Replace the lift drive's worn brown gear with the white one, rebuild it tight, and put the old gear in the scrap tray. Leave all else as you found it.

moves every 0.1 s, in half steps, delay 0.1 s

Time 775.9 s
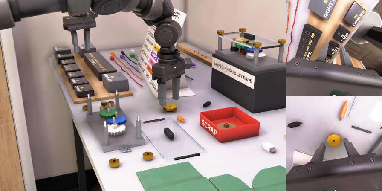C520 R519609537500600500436500423056e480517493 L441581601500600500421500439035e410490650

hold
hold
R500504500
R500508500
R500516502
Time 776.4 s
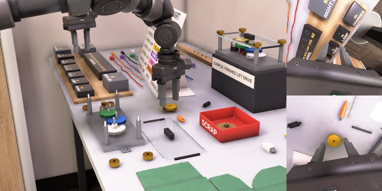C520 R519609537501600500436500423056e480517493 L441581601500600500421500439035e410490650

R500520502
R500520500
R500514500
hold
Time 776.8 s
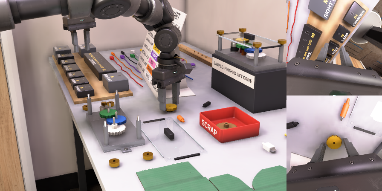C520 R519613537501600500436500423056e481520494 L441581601500600500421500439035e410490650

hold
R500500500500500500494
hold
R500500500500500500494
